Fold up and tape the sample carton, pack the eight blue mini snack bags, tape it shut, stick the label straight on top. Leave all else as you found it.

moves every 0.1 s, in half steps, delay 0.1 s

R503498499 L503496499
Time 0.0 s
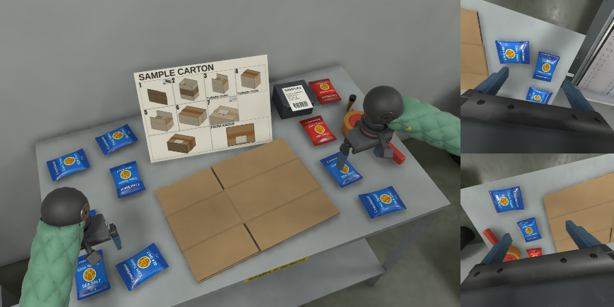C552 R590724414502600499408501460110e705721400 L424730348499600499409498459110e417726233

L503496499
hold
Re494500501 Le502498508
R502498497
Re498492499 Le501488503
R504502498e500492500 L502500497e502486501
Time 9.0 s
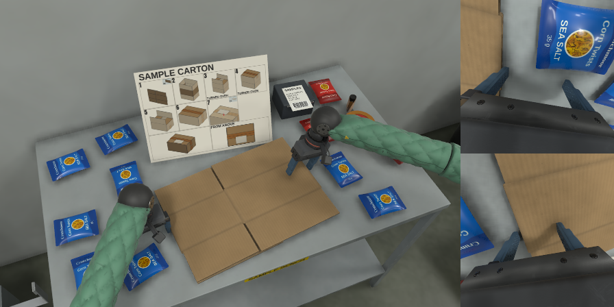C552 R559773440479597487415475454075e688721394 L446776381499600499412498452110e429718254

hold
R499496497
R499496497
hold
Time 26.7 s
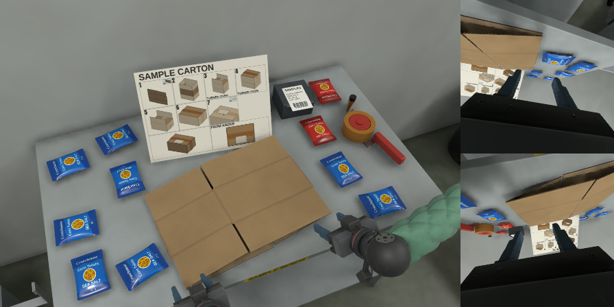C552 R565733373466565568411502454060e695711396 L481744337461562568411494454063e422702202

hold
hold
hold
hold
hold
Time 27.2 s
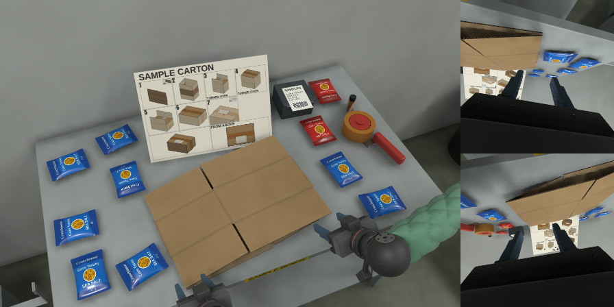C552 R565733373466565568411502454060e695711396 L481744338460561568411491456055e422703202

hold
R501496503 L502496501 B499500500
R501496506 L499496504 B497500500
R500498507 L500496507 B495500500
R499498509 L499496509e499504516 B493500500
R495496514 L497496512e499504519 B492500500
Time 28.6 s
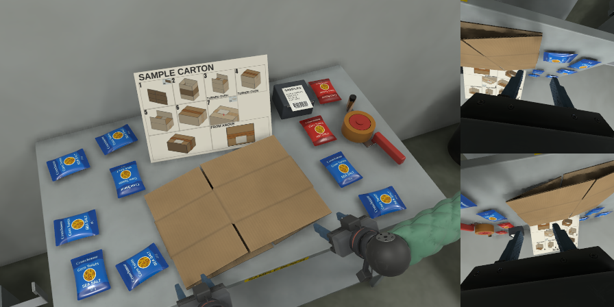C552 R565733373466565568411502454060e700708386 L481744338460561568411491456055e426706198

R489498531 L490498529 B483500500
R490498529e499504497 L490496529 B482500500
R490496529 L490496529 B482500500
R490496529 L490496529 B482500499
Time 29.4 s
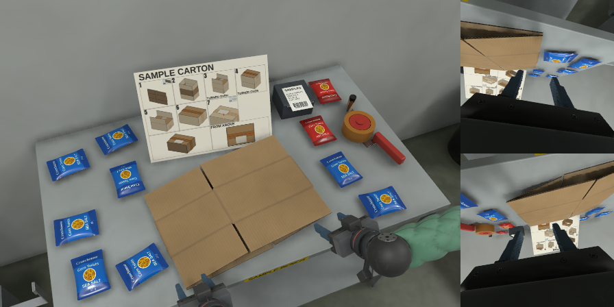C552 R565733373466565568411502454060e706707373 L481744338460561568411491456055e433711193

R492494526 L492494526 B485500500
R493496524 L490496525 B486500500
R493498522 L493498522 B487500500
R493498522 L493498522 B487500500
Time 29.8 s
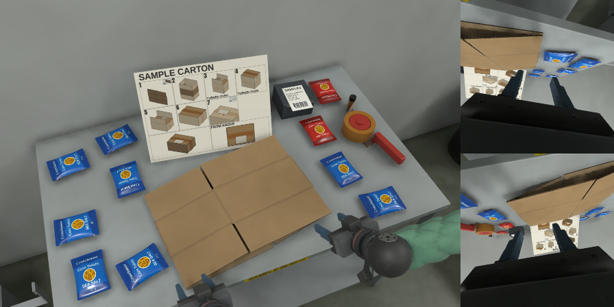C552 R565733373466565568411502454060e707706368 L482744338460561568411491456055e436712192

R493496517 L495496518e501504523 B489500500
R496496517 L494496515 B490500500
R495498514 L495496514 B492500500
R498498511 L499496509 B494500500
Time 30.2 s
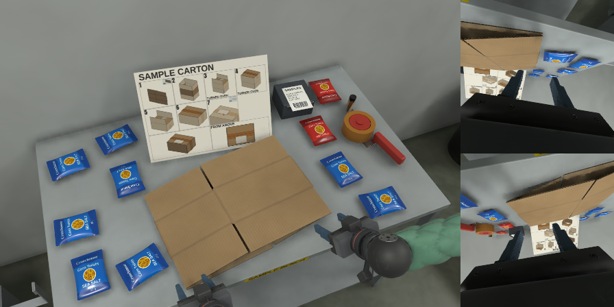C552 R565733373466565568411502454060e708705364 L482744337460561568411491456055e437713190

R498498506 L500496507 B495500500
R501498506 L499498504 B496500500
L502496501
hold
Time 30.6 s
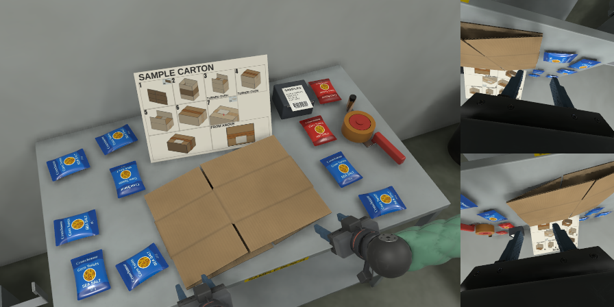C552 R565733373466565568411502454060e709705363 L482744337460561568411491456055e438713190

hold
hold
L506498499499502504500
L507498500499504509503
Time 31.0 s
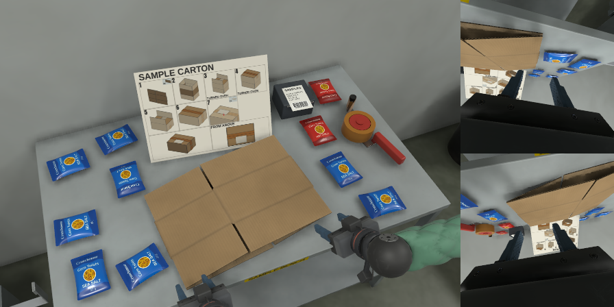C552 R565733373466565568411502454060e709705363 L482744337460561568411491456055e438713190

L511502502500506514500
L514504505499508519496
L518506505499512523500
L520506506498514528490
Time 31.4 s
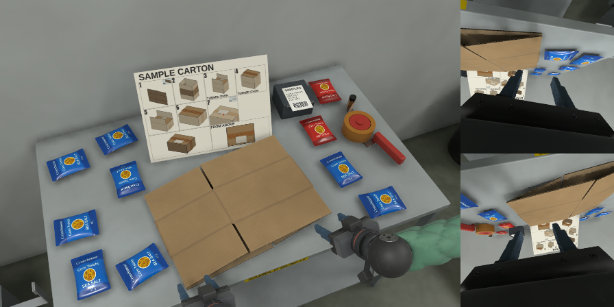C552 R565733373466565568411502454060e709705363 L484745338457557570410481461057e439715192

L522508507499514530500
L522506507499512530500
L522506507499514530500
L520506509499514530496
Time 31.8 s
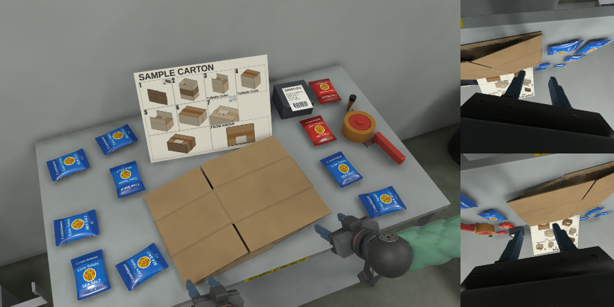C552 R565733373466565568411502454060e709705363 L487748340453549574413462470048e440718195

L522506507499514530500
L522506507499514530500e504508522
L523506509499514530500
L522506510500514529496
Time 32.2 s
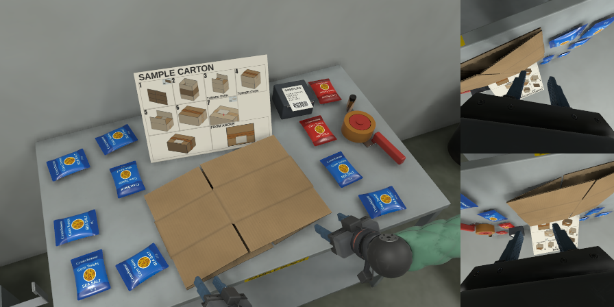C552 R565733373466565568411502454060e709705363 L491750342451539578421443479044e441719198

L523510509499514530500
L520510506499514530500
L520510506499514530500
L522508507499514530496
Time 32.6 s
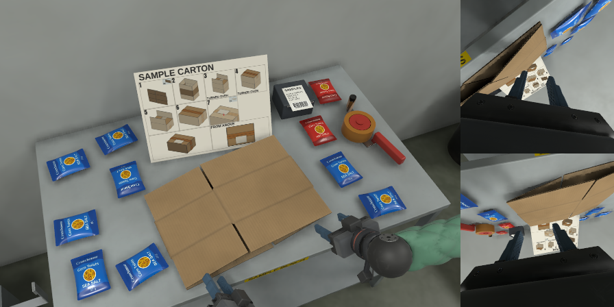C552 R565733373466565568411502454060e709705363 L495752343452529583433427487040e442721200

L523508509499514530500
L525510510499514530497e505506521
L525512510499514530500e507506522
L525510510500512529500e507508522
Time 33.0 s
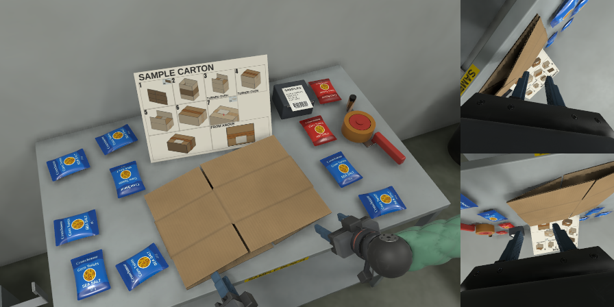C552 R565733373466565568411502454060e709705363 L499755345455521587449414494033e443722203

L525512512501514530500
L529514515501514530493
L531518521504512529500
L534524525506510526496
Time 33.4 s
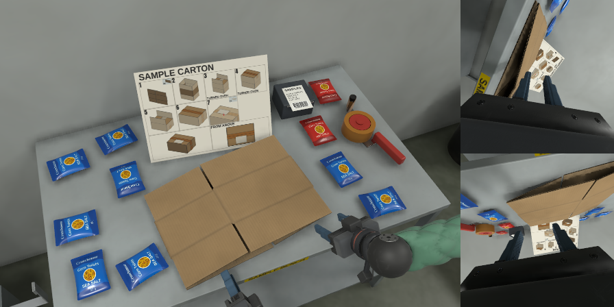C552 R565733373466565568411502454060e709705363 L504758348460511591468405497026e444725207

L534530533510506521500
L531530533514502512500e529540546
L526526530513500506500
L519516522509500504500
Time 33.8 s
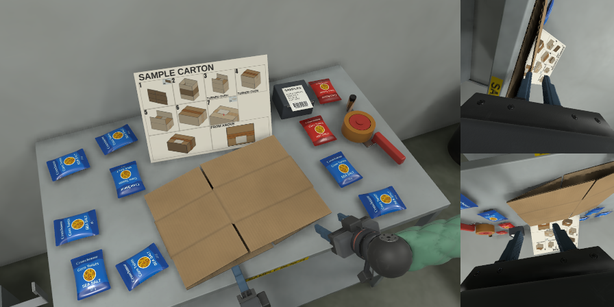C552 R565733373466565568411502454060e709705363 L510765355462499593480402491022e449732214

L512508511
L506500502502500501503
hold
hold
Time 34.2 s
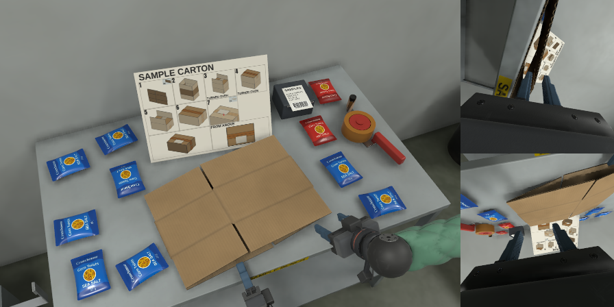C552 R565733373466565568411502454060e709705363 L512767358462496593482402488022e451734216

L501498498500500500495
hold
hold
hold
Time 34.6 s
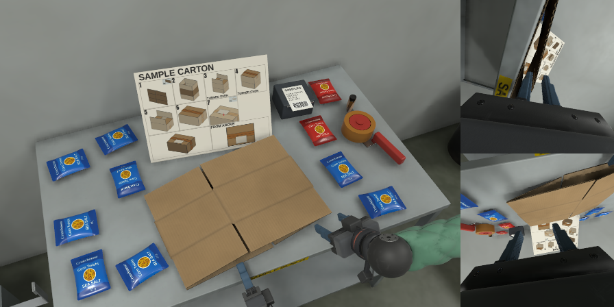C552 R565733373466565568411502454060e709705363 L512767357462496593482402488020e451734216

hold
hold
L501496498
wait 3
L501496503
L498496506
L498496511
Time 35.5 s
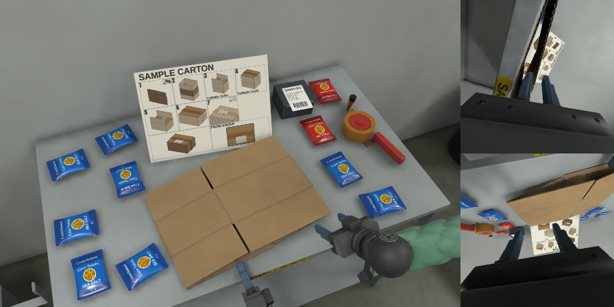C552 R565733373466565568411502454060e709705363 L512767358462496593482402488020e451734216

L498498511
L498498511
L496496509
L496494509
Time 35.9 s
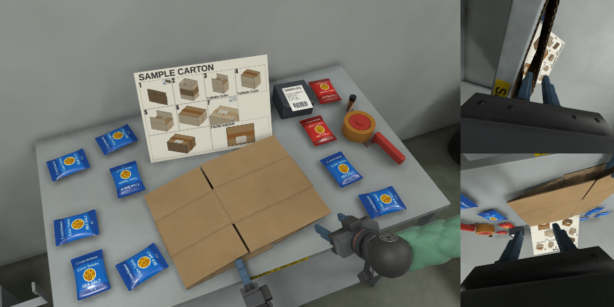C552 R565733373466565568411502454060e709705363 L511767361462496593482402488020e451734217

L498496511
L499496509
L498496511
L496496509
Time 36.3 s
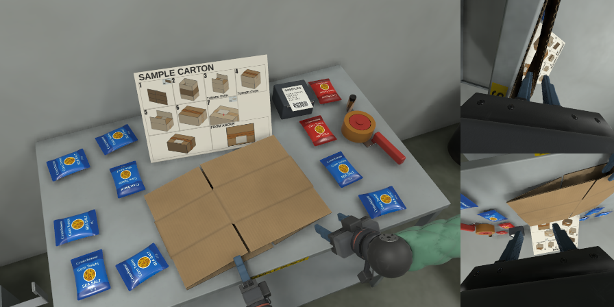C552 R565733373466565568411502454060e709705363 L510767363462496593482402488020e451735218

L496498509
L499496509
L499496509
L498496511
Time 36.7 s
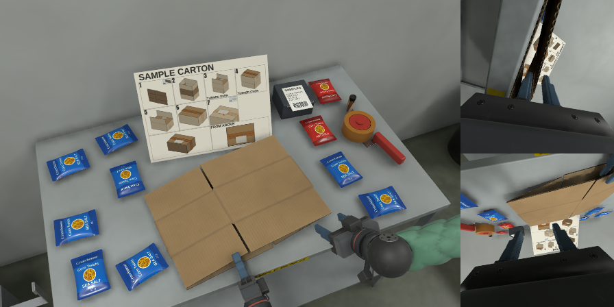C552 R565733373466565568411502454060e709705363 L509767365462496593482402488020e452735219

L498496511e503496517
L498494511
L498494511
L498496511
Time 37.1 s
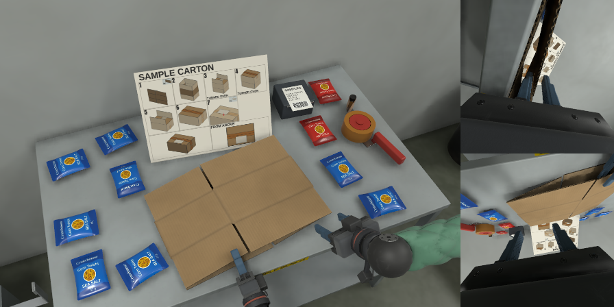C552 R565733373466565568411502454060e709705363 L508766367462496593482402488020e452734221

L498496511
L499496509
L499498504
hold
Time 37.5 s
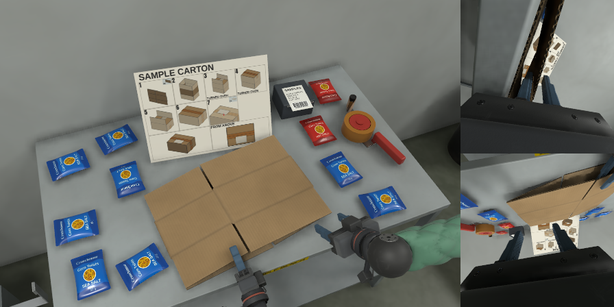C552 R565733373466565568411502454060e709705363 L507766369462496593482402488020e452734222

hold
hold
L503496499500500500480
hold
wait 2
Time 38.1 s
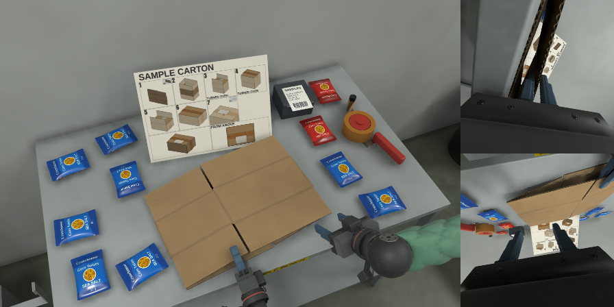C552 R565733373466565568411502454060e709705363 L507766370462496593481402488003e452734222

hold
hold
L501496498500500500500
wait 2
L501492498501500498500
L499488497503500495500
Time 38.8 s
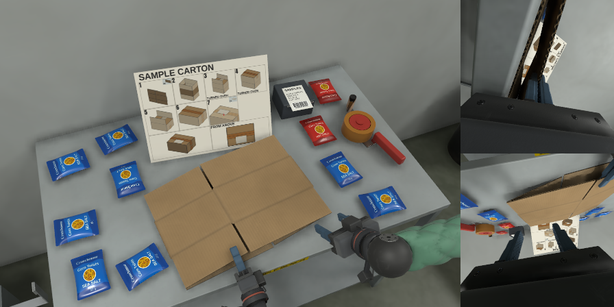C552 R565733373466565568411502454060e709705363 L507766370462496593481403488003e452734222

L498482496507500490500
L497476493507500486500
L496470492508500484500
L494464491511500481500
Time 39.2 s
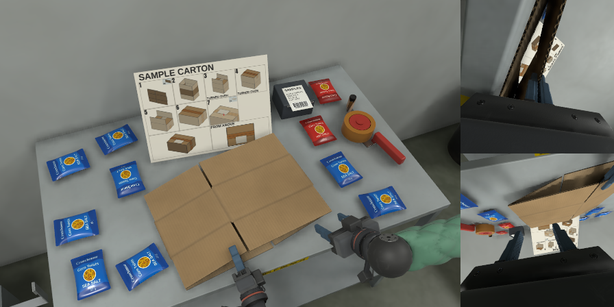C552 R565733373466565568411502454060e709705363 L506762369462495592472405484003e451734220

L491464492512500479500e496496495
L490462490512500479500e495494494
L488464489512500482500e496496492
L489466488514500480500
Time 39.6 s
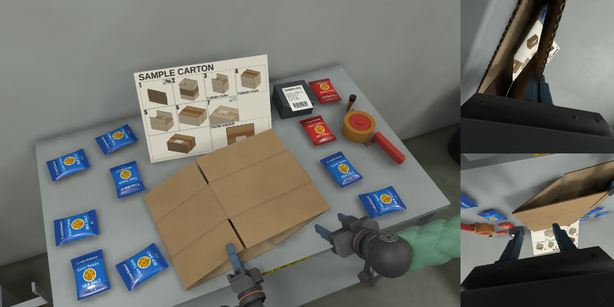C552 R565733373466565568411502454060e709705363 L504755367461494592458412476003e450732217

L489468488512500479500
L486468488512500479500
L483470486511500481500
L483470486512498479500
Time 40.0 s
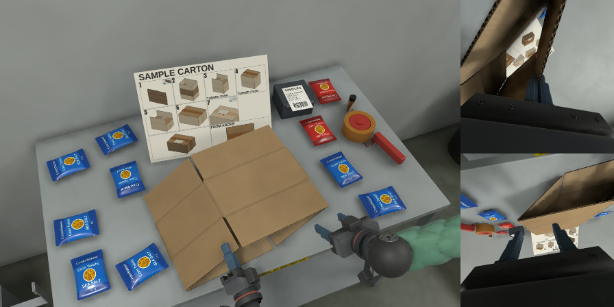C552 R565733373466565568411502454060e709705363 L501750365460492592446422470003e449732213

L484470484512498479500
L483472486514500480500
L481472485514500480500e493492486
L480472484512500479500
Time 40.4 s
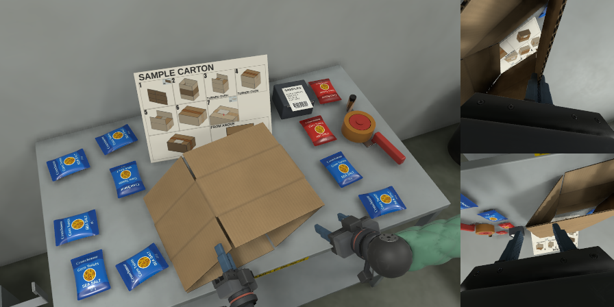C552 R565733373466565568411502454060e709705363 L497744362459491591435433464003e447731208

L480472484512500479500
L480476484512500479500
L480476484512500479500
L480480484514500480500
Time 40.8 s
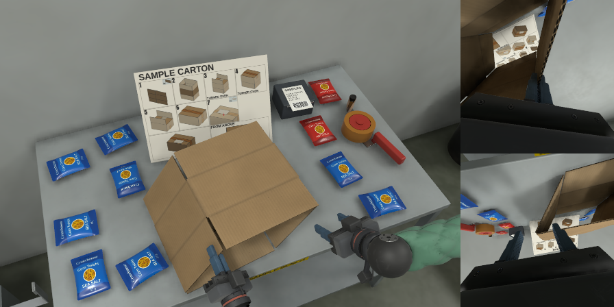C552 R565733373466565568411502454060e709705363 L492740359457491590425447459003e446729203

L478482483514500480500
L475480483512498479500
L475482483510500478500
L476484481510500478500e496494485
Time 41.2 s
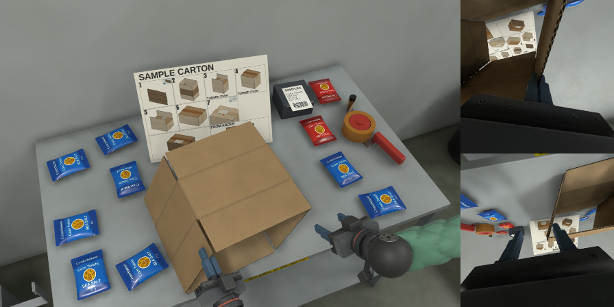C552 R565733373466565568411502454060e709705363 L487736356456490589419462456003e445728198

L475486480512500479500e495494482
L474486482512498479500e497496483
L479488485511498481500
L483490486510498482500
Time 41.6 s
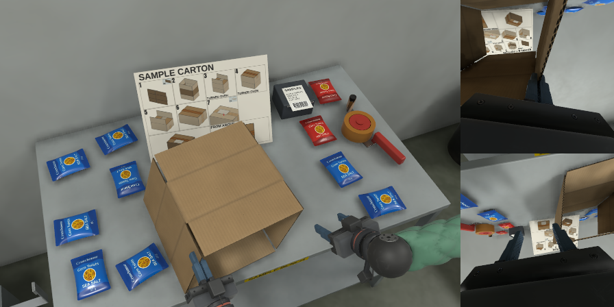C552 R565733373466565568411502454060e709705363 L482734352454489588415477453003e444726193

L486492488506500487500
L491494492504500491500
L496496495
hold
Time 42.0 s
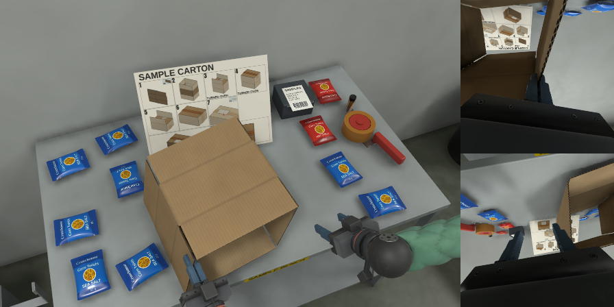C552 R565733373466565568411502454060e709705363 L479733351454489588413484452003e443726191

L501496498501500498500
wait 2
R495498497501500503503
R486500495499500504496
R477502494500500507500
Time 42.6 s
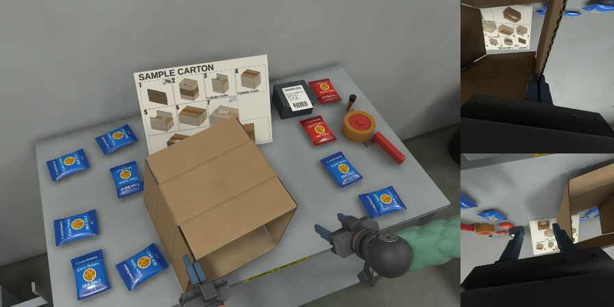C552 R564733372465565568411501454061e708706363 L479733351454489588413485452003e443726191

R470504494500500510489
R458504493501500513500
R451506491503500514496
R449506489501500516500
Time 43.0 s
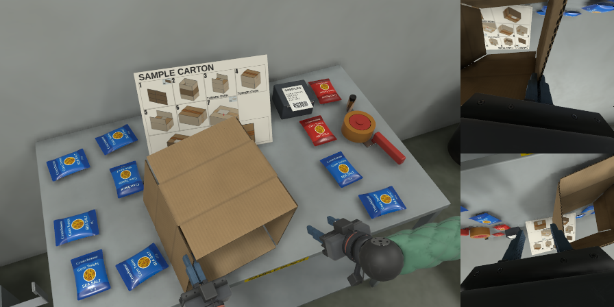C552 R557734372461562568411494454048e701710363 L479733351454489588413485452003e443726191

R449508489501500516496
R452510496500500514500
R453516505501500513497e461516500
R463520518e469496506
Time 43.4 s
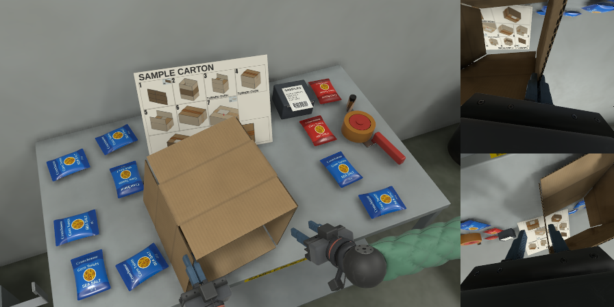C552 R546737370455558568412486455041e694715363 L479733351454489588413485452003e443726191

R471522529501500503497e474484509
R475524534e477480509
R478526536e478482507
R482522529e481488506
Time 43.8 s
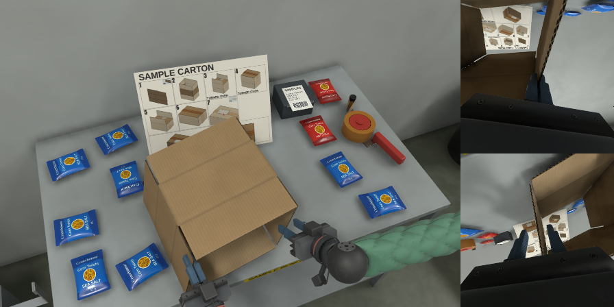C552 R539742377454556569412484455038e690711364 L479733351454489588413485452003e443726191

R486518524499500502497e482494505
R489514517e484496502
R494508513e487496501
R498502506
